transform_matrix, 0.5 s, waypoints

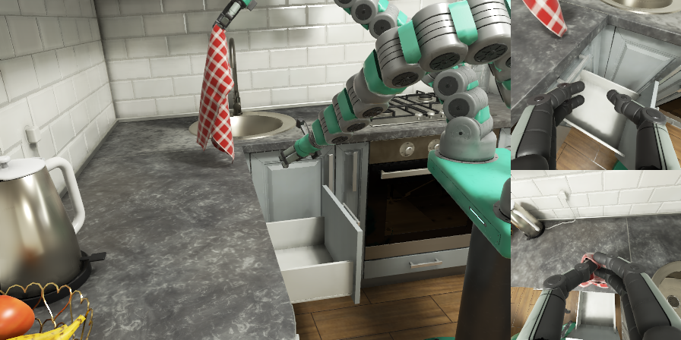R 834 -234 1301, 65 26 -71, 31 -95 -7, 0, tips 0 -6 145, 12 4 147, -12 3 147. L 616 -99 900, 49 -62 -62, -78 -62 0, 32, tips 0 25 145, 12 -24 146, -12 -24 147. Camera 598 1085 1324, 11 -93 -36, -99 -9 -6
right matrix: 0.696 0.306 0.649 0.834 0.172 -0.949 0.263 -0.234 0.697 -0.071 -0.714 1.301; gripper: 0.000; thumb: 0.000 -0.006 0.145; index: 0.012 0.004 0.147; middle: -0.012 0.003 0.147
left matrix: 0.384 -0.782 0.492 0.616 -0.482 -0.624 -0.615 -0.099 0.788 -0.001 -0.616 0.900; gripper: 0.032; thumb: 0.000 0.025 0.145; index: 0.012 -0.024 0.146; middle: -0.012 -0.024 0.147

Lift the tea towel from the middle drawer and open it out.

right matrix: 0.750 0.318 0.580 0.807 0.193 -0.944 0.269 -0.226 0.633 -0.090 -0.769 1.262; thumb: 0.000 0.010 0.137; index: 0.012 -0.008 0.141; middle: -0.012 -0.009 0.141
left matrix: 0.362 -0.809 0.463 0.626 -0.500 -0.588 -0.636 -0.098 0.787 -0.001 -0.617 0.903; index: 0.012 -0.025 0.146
